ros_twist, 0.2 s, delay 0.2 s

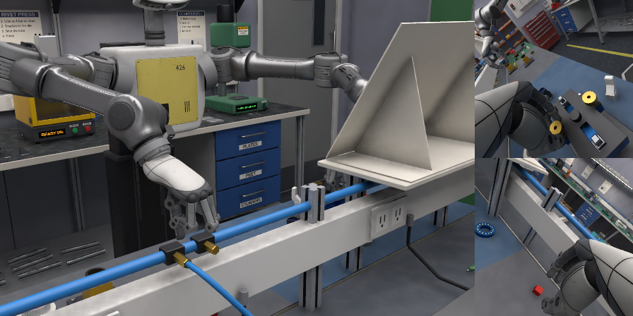R 793 -354 142, 0 0 -100, 95 32 0, 32, tips 15 26 134, 26 75 136, 7 75 136, -11 43 71. L 715 146 87, 1 -1 -100, 17 99 0, 17, tips 16 -34 134, 25 -68 135, 6 -66 135, -11 -46 60. Camera 1451 -762 501, -76 59 -27, 62 79 -2

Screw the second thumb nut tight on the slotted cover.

right_twist: {linear: {x: 0.001, y: 0.002, z: 0.000}, angular: {x: 0.00, y: 0.00, z: 0.00}}
right_gripper: {position: 0.033}
right_thumb: {thumb_x: 0.000, thumb_y: 0.000, thumb_z: 0.000}
right_index: {index_x: 0.000, index_y: 0.000, index_z: 0.000}
right_middle: {middle_x: 0.000, middle_y: 0.000, middle_z: 0.000}
right_ring: {ring_x: 0.000, ring_y: 0.000, ring_z: 0.000}
left_twist: {linear: {x: -0.001, y: -0.001, z: 0.001}, angular: {x: -0.01, y: -0.01, z: 0.43}}
left_gripper: {position: 0.020}
left_thumb: {thumb_x: 0.000, thumb_y: 0.000, thumb_z: 0.000}
left_index: {index_x: 0.000, index_y: 0.000, index_z: 0.000}
left_middle: {middle_x: 0.000, middle_y: 0.000, middle_z: 0.000}
left_ring: {ring_x: 0.000, ring_y: 0.000, ring_z: 0.000}
